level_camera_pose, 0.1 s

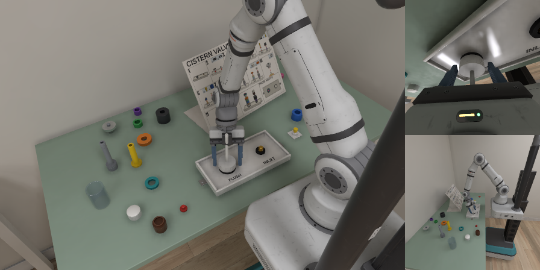R 32 781 654, -1 91 -42, 100 0 -3, 72. Base. Camera 1627, -5 70 71, 100 7 0
R508695414499591458600500497072 B500500500

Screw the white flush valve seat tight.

R508695414499590457600500497032
